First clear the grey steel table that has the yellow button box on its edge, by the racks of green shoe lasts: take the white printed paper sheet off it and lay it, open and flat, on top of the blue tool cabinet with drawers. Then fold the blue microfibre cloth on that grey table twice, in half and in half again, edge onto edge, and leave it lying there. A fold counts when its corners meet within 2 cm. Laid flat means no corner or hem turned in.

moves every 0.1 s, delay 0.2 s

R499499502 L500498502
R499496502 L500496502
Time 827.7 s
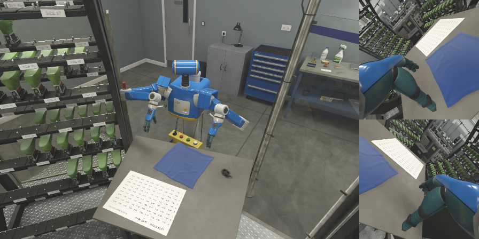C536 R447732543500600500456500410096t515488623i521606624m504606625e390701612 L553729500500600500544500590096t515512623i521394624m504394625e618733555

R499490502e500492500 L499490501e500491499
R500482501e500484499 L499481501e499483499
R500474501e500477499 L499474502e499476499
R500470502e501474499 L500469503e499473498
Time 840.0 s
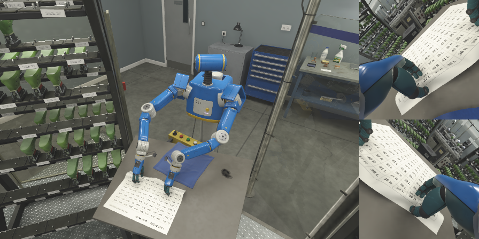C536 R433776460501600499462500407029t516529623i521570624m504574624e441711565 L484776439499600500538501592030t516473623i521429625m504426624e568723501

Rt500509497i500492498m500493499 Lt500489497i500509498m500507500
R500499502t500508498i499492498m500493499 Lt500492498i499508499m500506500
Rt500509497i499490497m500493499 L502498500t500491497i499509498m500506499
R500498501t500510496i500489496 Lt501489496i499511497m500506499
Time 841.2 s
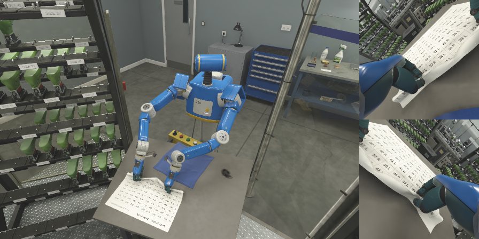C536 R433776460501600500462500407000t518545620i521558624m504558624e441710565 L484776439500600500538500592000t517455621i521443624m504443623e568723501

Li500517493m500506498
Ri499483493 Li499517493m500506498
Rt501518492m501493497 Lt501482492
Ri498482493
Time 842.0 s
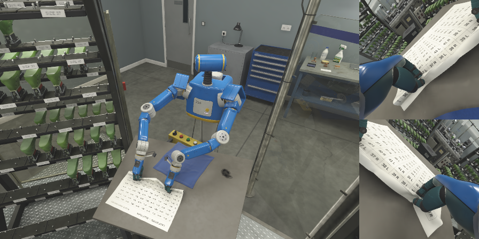C536 R433775460501600500462500407000t518545621i521557625m505555624e441710565 L484776439500600500538500592000t516455621i520443625m504446624e568723501

hold
Rm500494497
Rt500520491m500494497
hold
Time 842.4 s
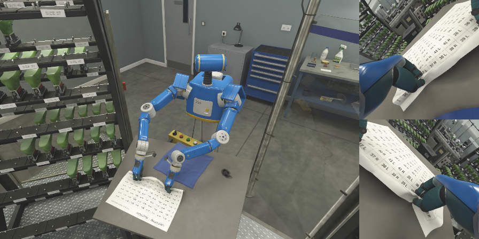C536 R433775460501600500462500407000t519545622i526555625m505554624e441710565 L484776439500600500538500592000t517455621i521443625m505446623e568723501

hold
hold
Rm500493497
hold
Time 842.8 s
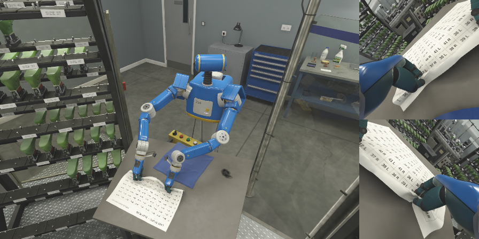C536 R433775460501600500462500407000t518546622i527555625m504554624e441710565 L484776439500600500538500592000t517455621i521443625m505446623e568723501

hold
R501499501t501520490
hold
hold
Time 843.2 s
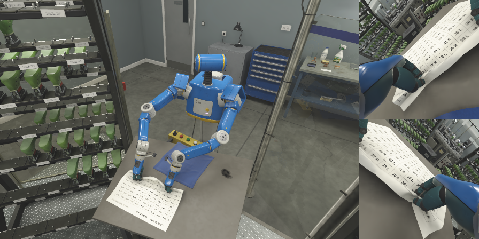C536 R433775460501600500462500407000t517546622i527555625m504554624e441710565 L484776439500600500538500592000t517455621i521443625m505446623e568723501

hold
R501492501t501518491i493484493m501494497 L501492501t501483492i499518493m500505498e499494497
R501484501t500515493i493486494m501495498 L501484501t501486494i499516494m500504498
R501475501t501512495i495487495m500496499 L502475501t500488495i498514495m500503499
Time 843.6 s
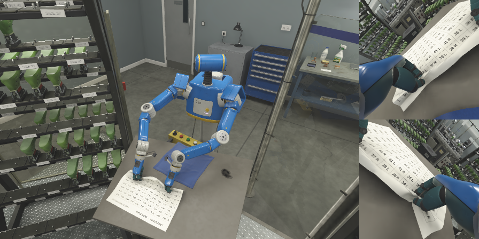C536 R433775460501600500462500407000t517546622i526555625m504554624e441710565 L484776439500600500538500592000t517455621i521443625m505446623e569723501

R502470503t502511496i499487495m500497499 L503471502t500488496i498513495
R504463505t502510496e493488504 L506463503t500489496i499512495
R507458507i499488495 L508458506t500490496
R509454508500501500500t501509496 L510454507
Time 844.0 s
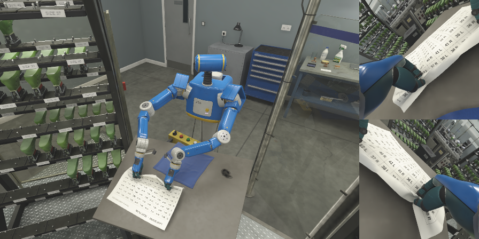C536 R433766460500600500462500407000t515546622i522556626m504554624e438705567 L484766439500600500538500592000t517455622i522443626m504447624e571720498

R510451509t501509497i498489496 L511452509t500491496
R511450510t501508497 L511451509500501500500t499491497i498511496
R511450511 L511451509t499492497m500502499e508481491
R511450511 L512451509e506479491
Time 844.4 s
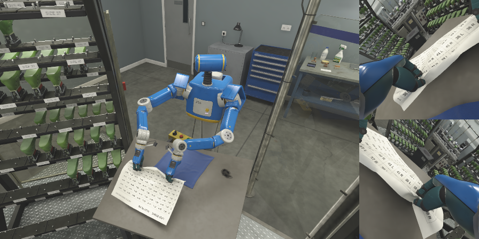C536 R436751462500600499462500408000t516545622i522556626m504554624e435699569 L487751441499600500538501592000t517455622i522443626m504446624e574716495

R512451511500501500500 L513451509e505477491
R514451512 L514452511e505481493
R516453515501501500500 L516453512501501499500e506482494
R520454518501501500500 L520456515e510486495
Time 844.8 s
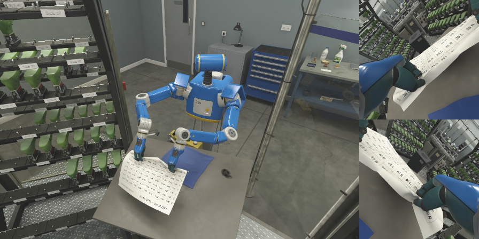C536 R441730467500600499461499408000t515545622i522556626m504554624e432688572 L492730445499600499539501592000t517455622i521443626m504446624e579707491

R524457521 L524458519500501500500e513486494
R528461525500502500500 L528462523500501500500
R532464529 L532465525500502500500
R535469531500502500500 L534469527e524490495
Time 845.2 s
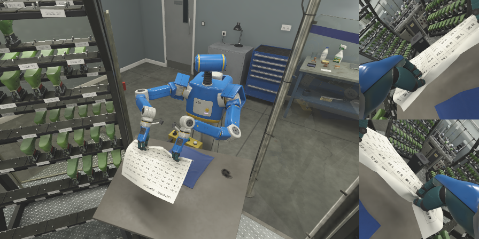C536 R448715473500600500460500408000t515545622i522556626m504554624e431682574 L498715451500600500540500592000t517455622i521443626m504446624e582703489

R536472532501502500500 L535473528501502499500e532480494
R534476530 L533477527e536470494
R530479527501502500500 L530480524e535469497
R523484520e502492499 L523485518501501500500e528475500
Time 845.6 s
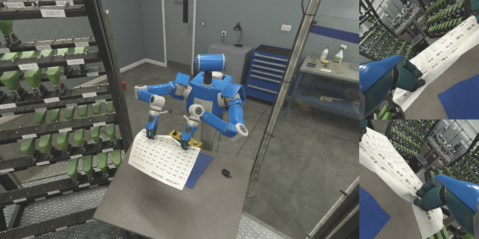C536 R461703484500600499458499409000t515545622i522556626m504554624e430676577 L510702461499600499542501591000t517455622i521443626m504446624e592698487

R515488514e502495498 L515488512e521479500
R507496508 L508496506e511491500
R502496503 Le503495501
hold
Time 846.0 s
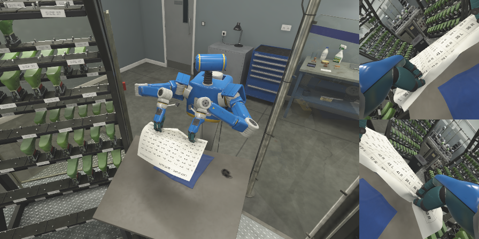C536 R470696492500600499456499410000t516545622i522556626m504554624e430672578 L520697468500600500544501590000t517455622i521443626m504446624e604688486

hold
hold
hold
hold
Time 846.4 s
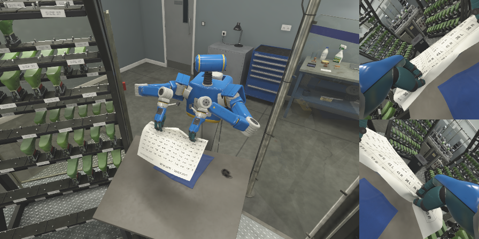C536 R471696493500600500456500410000t516545622i522556626m504554624e430672577 L520696469500600500544500590000t517455622i521443626m504446624e605686486

B498499500
B493498502
B486496504
B477493506
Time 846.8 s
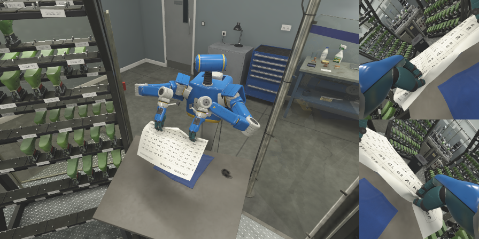C536 R471696493500600500456500410000t516545622i522556626m504554624e431672578 L520696469500600500544500590000t517455622i521443626m504446624e606686487

L502497505499500500500 B469490509
B461488511
B454486513
B449485515
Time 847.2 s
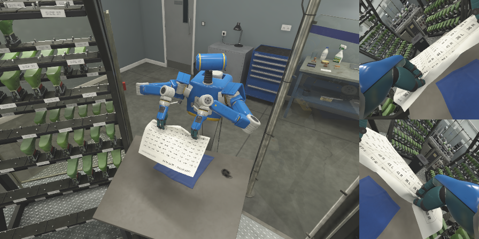C536 R475696500500600500458501409000t516545622i522556626m504554624e433672585 L525696476500600500542500591000t517455622i521443626m504446624e609686496

L499499502 B443483516
B438481517
B436480518
B433479519
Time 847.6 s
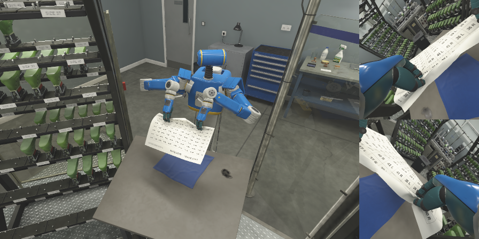C536 R483696519500600500462500408000t515545622i522556626m504554624e437672601 L534696498500600500539500592000t517455622i521443626m504446624e617686521

B432479519
B431479520
B431479520
B434479519
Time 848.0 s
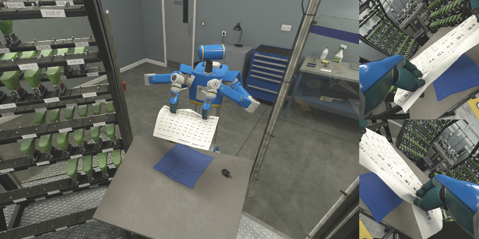C536 R492696545500600500467500406000t515545622i522556626m504554624e442672624 L544696526500600500533500594000t517455622i521443626m504446624e626686553

B437480518
B440481517
B446483515
B450485514
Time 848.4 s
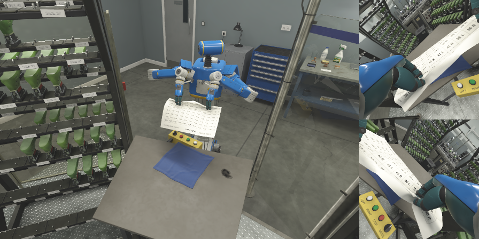C536 R501695574500600500473500404000t515545622i522556626m504554624e446672651 L554695559500600499527500596000t517455622i521443626m504446624e635686594

B457488512
B464490510
B472491508
B480493506
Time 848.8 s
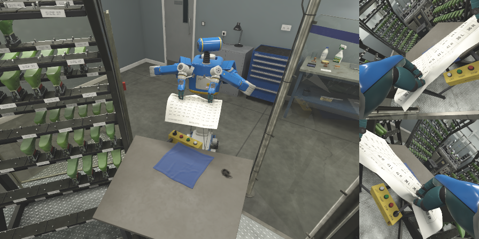C536 R505695591500600500476500403000t515545622i522556626m504554624e448672664 L558695578500600499524501597000t517455622i521443626m504446624e638686612

B488496503
B495500502
B496505507
B493511516
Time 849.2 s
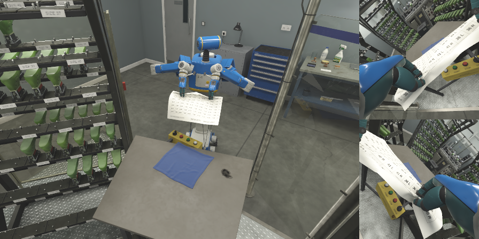C536 R507695600500600500478500402000t515545622i522556626m504554624e448672672 L560695588500600499522501598000t517455622i521443626m504446624e640686623

R506498501500500501500 B487518526
B482524536
B477530545
B472536554
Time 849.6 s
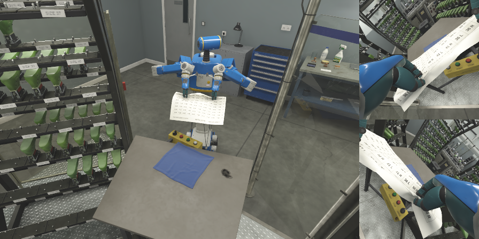C536 R516697598501600500482501402000t515545622i522556626m504554624e456672668 L570696588501600500518500598000t517455622i521443626m504446624e649686629

B468541561
B464544569
B460547574
B458549577
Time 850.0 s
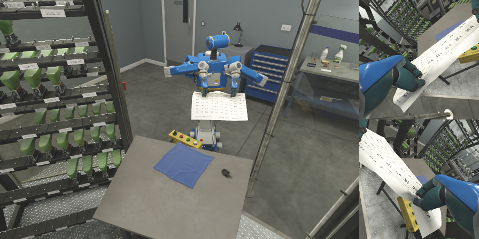C536 R562696602500600500500500400000t515545622i522556626m504554624e494672659 L617696602500600500500500600000t517455622i521443626m504446624e691687660

B457552581
B456553583
B456552581
B457551579
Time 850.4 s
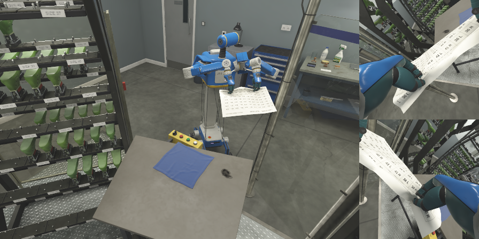C536 R617696618500600500524500403000t515545622i522556626m504554624e538672658 L670696631500600500477500597000t517455622i521443626m504446624e729686706

B458550579
B461547574
B464544568
B468540561
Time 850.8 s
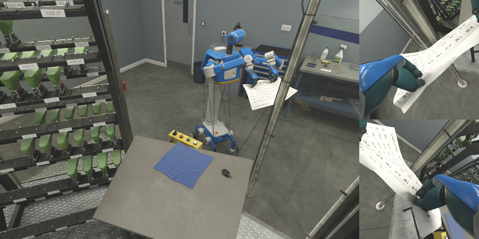C536 R662696644500600500543500410000t515545622i522556626m504554624e570672665 L712696668500600500457500590000t516455622i521443626m504446624e750686745

B472535554
B476530546
B481524537
B487517527
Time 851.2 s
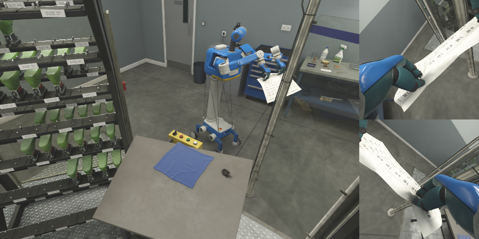C536 R697696675499600500559500419000t515545622i522556626m504554624e602672677 L741696707500600500441500581000t516455622i521443626m504446624e764686789

B492510516
B497504507
B502504506
B507508513
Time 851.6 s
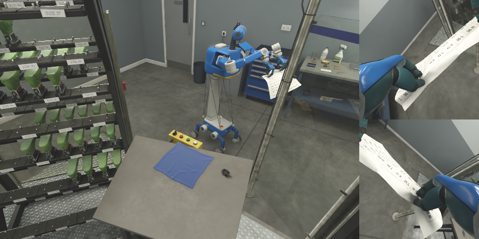C536 R711695691500600499566500425000t515545622i522556626m504554624e616672685 L752696727500600499434500575000t516455622i521443626m504446624e768686810

B511515522
B515520531
B519526540
B522532549
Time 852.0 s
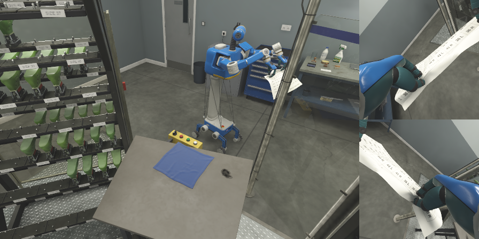C536 R717696691501600501569500427000t515545622i522556626m504554624e626672685 L756696729501600501431500573000t516455622i521443626m504446624e772686816

B525537556
B527540563
B529544569
B532548575
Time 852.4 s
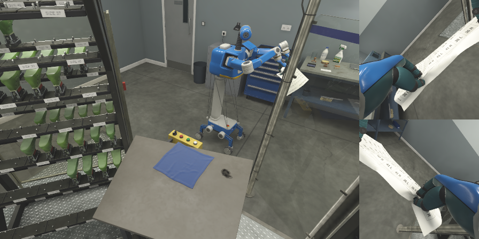C536 R751696708500600500578500438000t515545622i522556626m504554625e661672687 L785696750500600500422500562000t516455622i521443626m504446624e787687838

B533550578
B534552581
B535555584
B535555583
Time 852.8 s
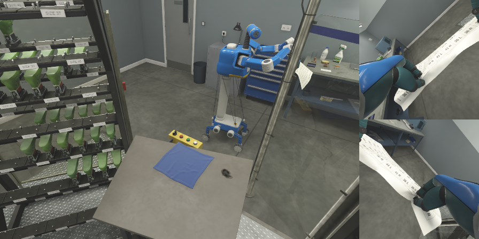C536 R795696738500600500590500456000t515545622i522556626m504554625e711672699 L819696787500600500410500544000t516455622i521443626m504446624e802687874

B534554583
B534553582
B533550578
B532548575
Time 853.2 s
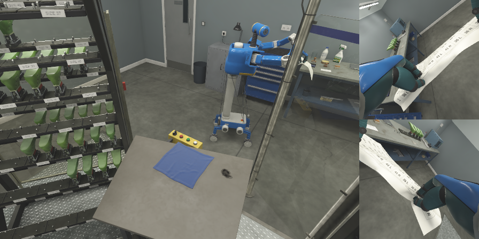C536 R837696786500600500598500479000t515545622i522556626m504554625e765672727 L848696840500600500402500521000t516455622i521443626m504446624e810687919

B530546572
B528542565
B526539560
B523534553
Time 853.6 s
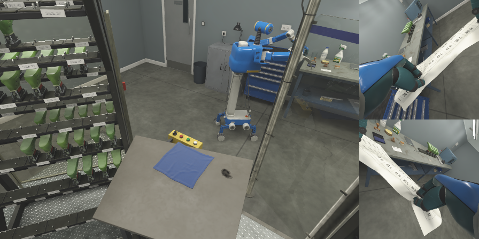C536 R863696836500600500600500501000t515545622i522556626m504554625e805672762 L862696891500600500400500499000t516455622i521444626m504446624e807686959

B519528544
B516522535
B512516527
B507510517
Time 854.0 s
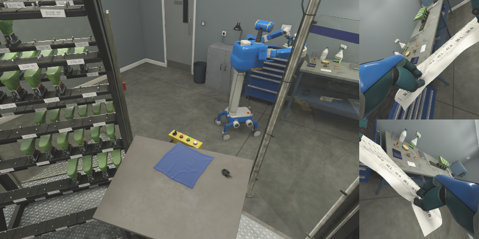C536 R874696876500600499598500517000t515545622i522556626m504554625e829672792 L865696931500600499402500483000t516455622i521444626m504446624e800686987

B504505508
B505502506
B511502512
B521503522
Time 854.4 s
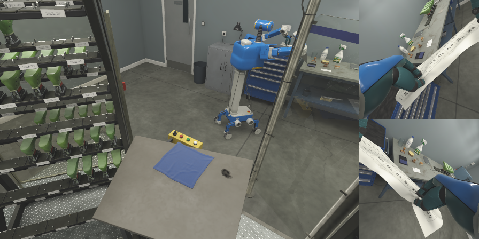C536 R876696890500600500597500523000t515545622i522556626m504554625e836672803 L864696943500600500403500477000t516455622i521444626m504446624e797686997

B531505533
B540507542
B548509550
B555511558
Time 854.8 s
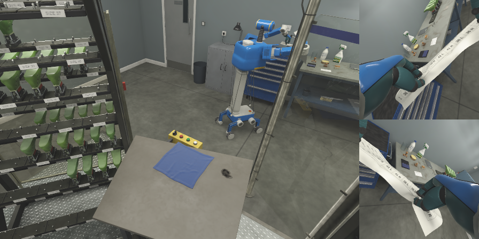C536 R884695903500600501595500531000t515545622i522556626m504554625e856672820 L868695955500600501405501469000t516455622i521444626m504446624e797686999

B560512564
B565513570
B566513572
B568514573
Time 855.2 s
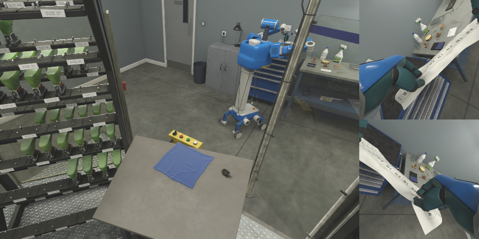C536 R899696937500600500589500545000t515545622i522556626m504554625e880672846 L874696986500600500411500455000t516455622i521444626m504446624e796687999

B568514573
B566514571
B563513567
B558512562
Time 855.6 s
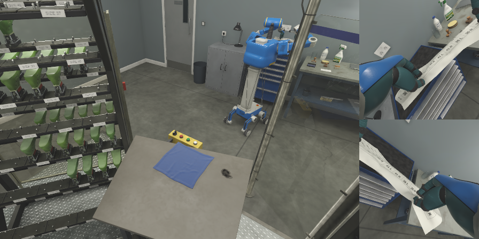C536 R910696985500600500578500563000t515545622i522556626m504554625e910672892 L875696999500600500422500437000t516455622i521444626m504446624e790687999

B552510556
R497497496 B545508548
B536506539
B527505529
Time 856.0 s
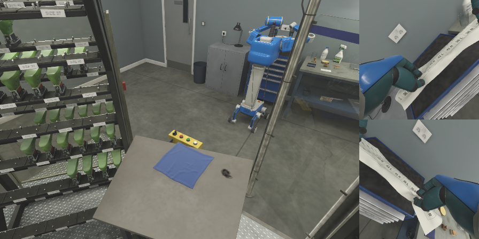C536 R909696999500600500563500577000t515545622i522556626m504554625e930672946 L867696999500600500437500423000t516455622i521444626m504446624e779686999

B518503520
B508501509
hold
hold
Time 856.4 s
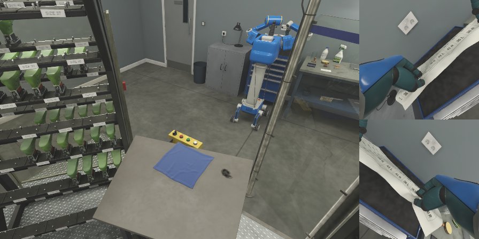C536 R906696999500600499557500582000t515545622i522556626m504554625e934672961 L861696999500600500443500418000t516455622i521443626m504446624e775686999

hold
hold
hold
hold
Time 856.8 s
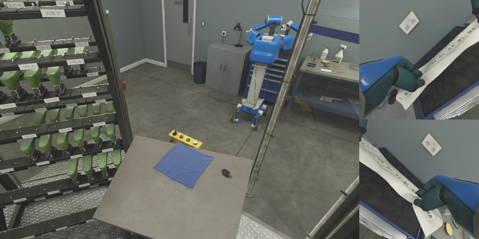C536 R906695999500600500557500582000t515545622i522556626m504554625e934672961 L861696999500600500443500418000t516455622i521443626m504446624e775686999

hold
hold
hold
hold
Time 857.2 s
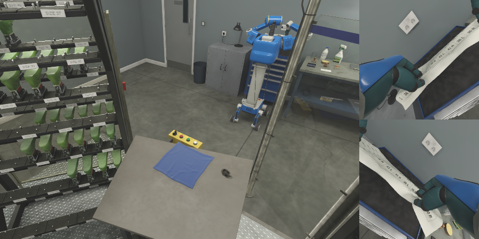C536 R907696999500600500557500582000t515545622i522556626m504554625e934672961 L862696999500600500443500418000t516455622i521443626m504446624e775686999

hold
R504500505501500499500 L503500505501500499500
R508501511502500499500 L508501511502500499500
R514503519503500498500 L515503520503500498500
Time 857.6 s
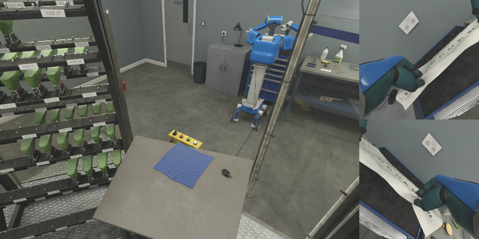C536 R907696999500600500557500582000t515545622i522556626m504554625e934672961 L862696999500600500443500418000t516455622i521443626m504446624e775686999

R520505526504500497500 L520504526505500497500
R524507531506500496500 L524506531506500496500
R526507534506500496500 L526507534506500496500
R527506535507500496500 L527506536506500495500
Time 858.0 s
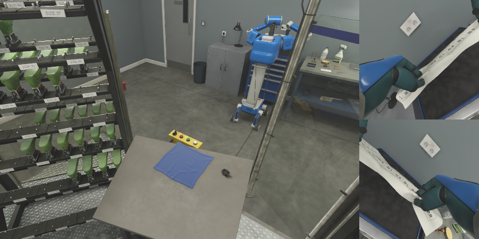C536 R913698999503600504557495582000t515545622i522556626m504554625e933674965 L868698999503600505443506418000t516455622i521443626m504446624e778688999

R526506535507500496500 L526506536507500495500
R526506534507500495500 L526506535507500495500
R526507534507500495500 L526507534507500496500
R525511532506500496500 L525511532506501496500
